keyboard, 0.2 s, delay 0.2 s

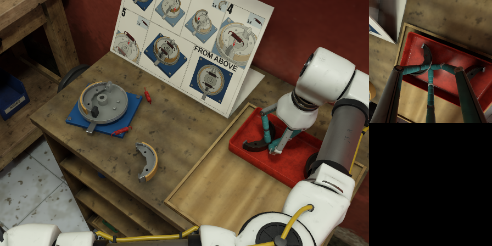R 212 823 545, -13 98 14, 68 19 -71, 3, tips 0 -11 199, 6 4 199, -5 4 198. Base. Camera 858, 0 81 59, 100 0 0

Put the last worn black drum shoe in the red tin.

> z7 thumb 0 -2 0 index 3 1 0 middle -3 1 0
